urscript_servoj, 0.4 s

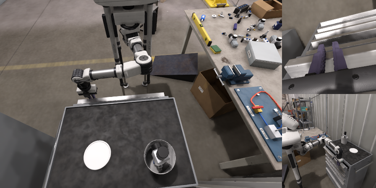R joints -15 99 91 105 81 87 -90, 628 -301 64, 0 0 -100, 0 100 0, 15. Torso joints 617. Camera 1127 2 819, -55 4 -83, 9 100 -2
servoj([-0.2668, 1.7258, 1.5805, 1.8396, 1.4213, 1.5173, -1.5661])
rq_move(219)
set_torso([0.617])

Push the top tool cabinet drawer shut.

servoj([-0.2590, 1.7231, 1.5854, 1.7950, 1.4259, 1.5192, -1.5296])
